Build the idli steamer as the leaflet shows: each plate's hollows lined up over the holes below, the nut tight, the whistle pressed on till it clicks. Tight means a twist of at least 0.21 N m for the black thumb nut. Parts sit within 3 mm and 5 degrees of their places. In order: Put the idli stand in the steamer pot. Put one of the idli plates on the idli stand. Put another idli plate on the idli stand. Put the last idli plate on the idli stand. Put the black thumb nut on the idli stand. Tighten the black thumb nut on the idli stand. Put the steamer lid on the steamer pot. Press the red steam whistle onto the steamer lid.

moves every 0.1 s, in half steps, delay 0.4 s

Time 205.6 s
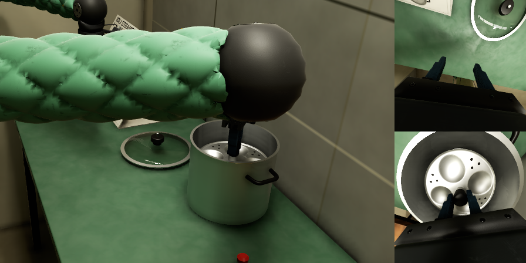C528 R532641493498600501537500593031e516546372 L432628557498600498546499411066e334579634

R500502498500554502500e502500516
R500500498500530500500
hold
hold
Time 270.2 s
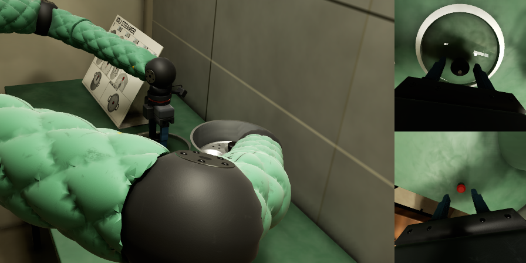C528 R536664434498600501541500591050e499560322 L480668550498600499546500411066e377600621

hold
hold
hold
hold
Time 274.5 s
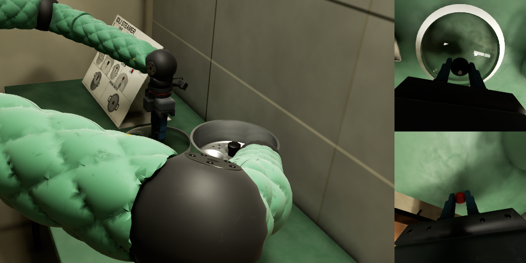C528 R537667435498600501541500591024e500562323 L481661550498600499546500411039e378596622

R496420501 L506414489
R496422503 L508414485
R498422502 L510418484
R498422500e501474508 L514422482
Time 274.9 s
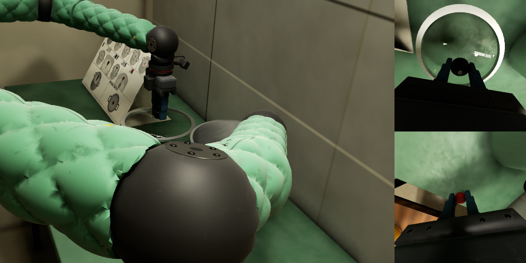C528 R537651435498600501541500591024e497557319 L481643550498600499546500411039e378589623

R496422501 L517430477
R498418502 L526440470
R498420502 L531454463
R498428502 L540468454
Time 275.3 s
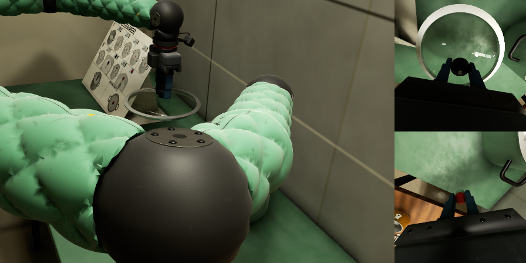C528 R537634435498600501541500591024e495553317 L483626546498600499546500411039e383582622

R498440500e504478512 L545482449
R498454500 L548488442
R496470501 L550492440
R496484501 L552492438e569496449
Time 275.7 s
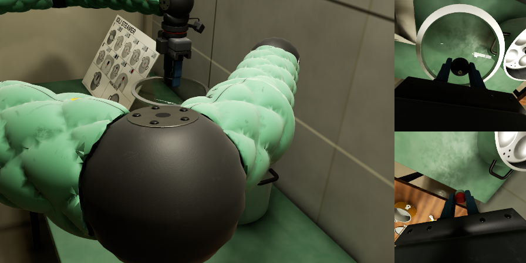C528 R537617435498600501541500591024e493548315 L490615539498600499546500411039e391576618

L552492438
R496496501 L552492440
L550494440
L550492440500500498500
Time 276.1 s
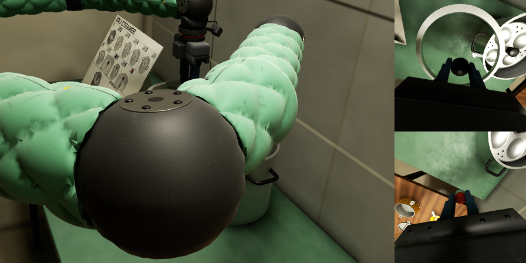C528 R537610435498600501541500591024e493545315 L502614526497600499546500411039e406575609

L550492440
L550492442
L550492442
L543492449
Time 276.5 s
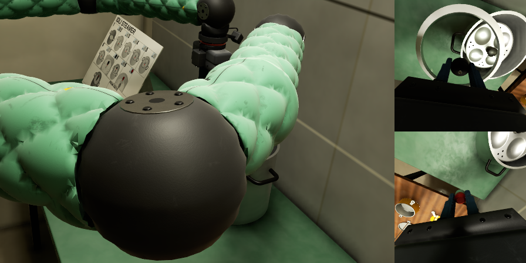C528 R537609435498600501541500591024e493545315 L514613512498600499546500411039e419574598

L534494457
L520500473
L510506486
L503512493
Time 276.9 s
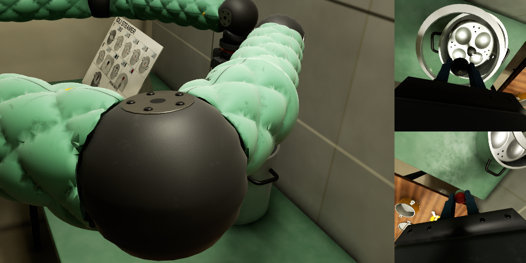C528 R537609435498600501541500591024e493545315 L526613499498600499546500411039e431573585

L499514496
L498518500
L498520500
L496516501
